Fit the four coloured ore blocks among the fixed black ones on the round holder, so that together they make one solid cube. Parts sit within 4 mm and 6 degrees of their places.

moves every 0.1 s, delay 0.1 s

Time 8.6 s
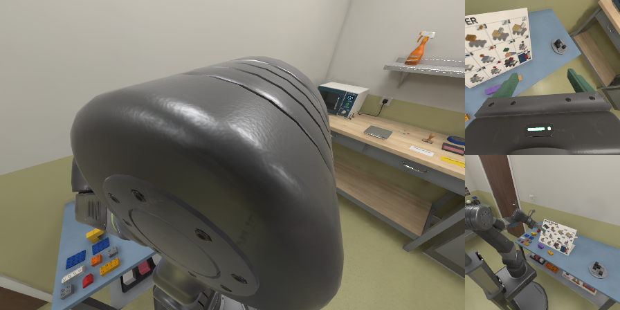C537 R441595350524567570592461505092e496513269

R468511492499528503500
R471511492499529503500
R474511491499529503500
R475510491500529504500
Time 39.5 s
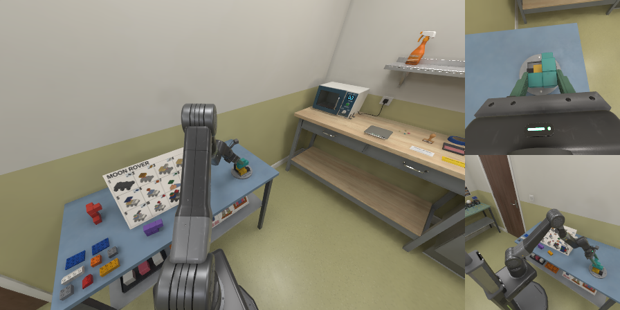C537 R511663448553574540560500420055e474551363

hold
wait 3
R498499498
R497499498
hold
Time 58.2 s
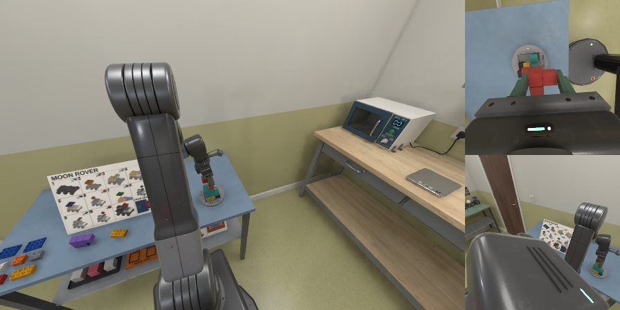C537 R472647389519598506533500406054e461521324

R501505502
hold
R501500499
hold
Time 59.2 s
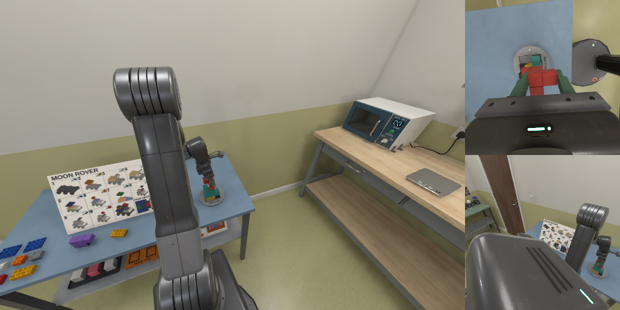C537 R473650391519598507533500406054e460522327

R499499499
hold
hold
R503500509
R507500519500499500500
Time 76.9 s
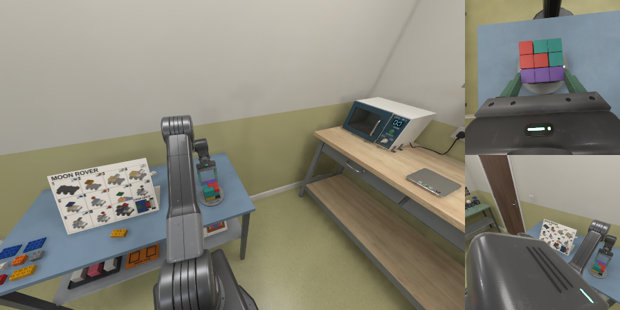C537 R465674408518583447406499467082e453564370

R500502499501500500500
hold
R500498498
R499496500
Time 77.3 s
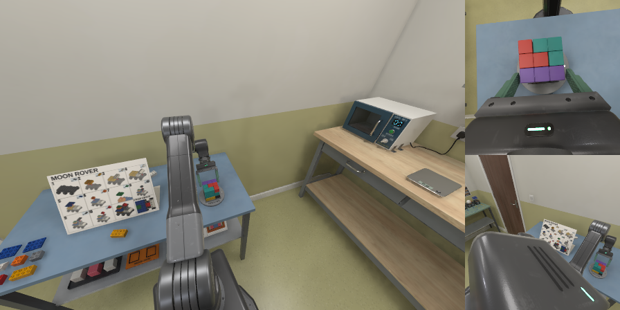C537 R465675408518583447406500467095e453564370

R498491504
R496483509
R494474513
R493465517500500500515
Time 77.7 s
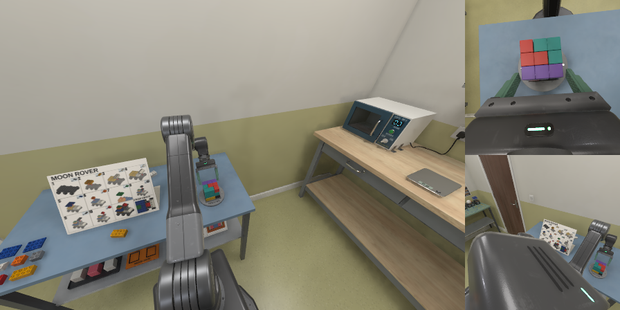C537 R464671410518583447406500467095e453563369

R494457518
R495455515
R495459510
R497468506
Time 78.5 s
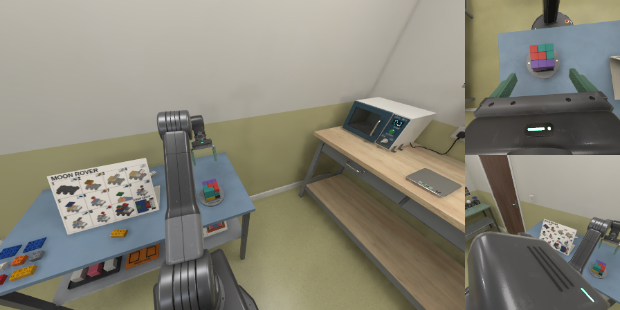C537 R460643420518583447406500467110e453558366

R500498499
hold
hold
hold
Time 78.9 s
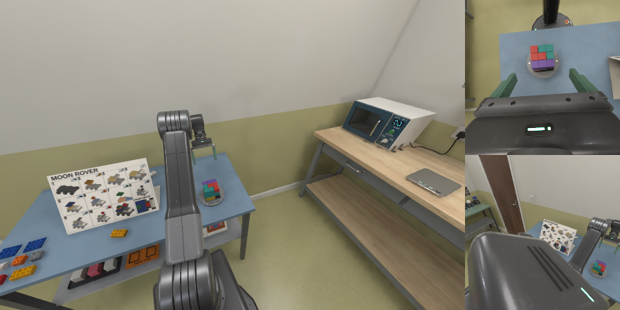C537 R460642421518583447406500467110e453558366

hold
hold
hold
hold
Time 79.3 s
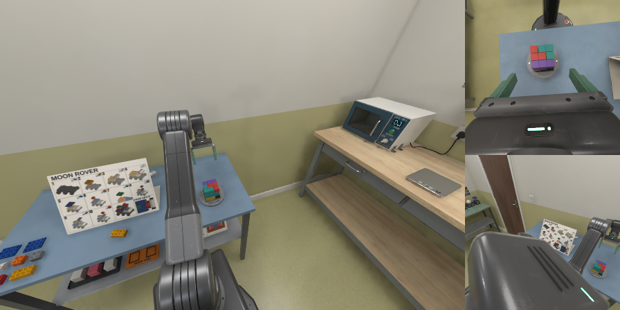C537 R460642421518583447406500467110e453558366

hold
hold
hold
hold
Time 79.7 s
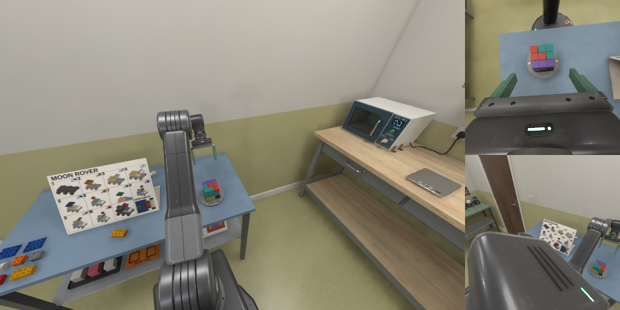C537 R460642421518583447406500467110e453558366

done
